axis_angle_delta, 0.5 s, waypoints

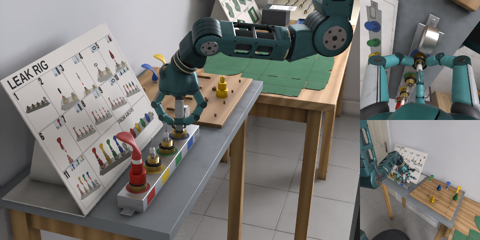R 401 38 42, 0 0 -100, -92 39 0, 28, tips 0 -23 136, 19 11 137, -19 11 137. Base. Camera 262 1167 605, 11 -90 -43, -99 -12 0

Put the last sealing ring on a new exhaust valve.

position: 0.0 0.0 -1.2; gripper: 1.3; thumb: 0.0 0.2 -0.1; index: -0.2 -0.3 -0.1; middle: 0.3 -0.3 -0.2
base: 0.0 0.0 0.0
